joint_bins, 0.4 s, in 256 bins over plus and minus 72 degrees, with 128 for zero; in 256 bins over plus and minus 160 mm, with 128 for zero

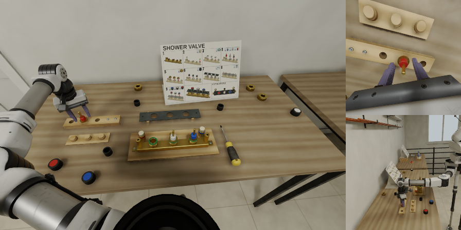R joints -70 92 90 69 88 91 155, 756 365 54, 0 0 -100, -44 90 0, 47. Torso joints 592. Base. Head -6 47. Camera 249 -8 563, 68 -7 -73, -10 -100 0

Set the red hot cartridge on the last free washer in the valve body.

128 127 128 128 128 127 128 83 128 128 128 128 128 128
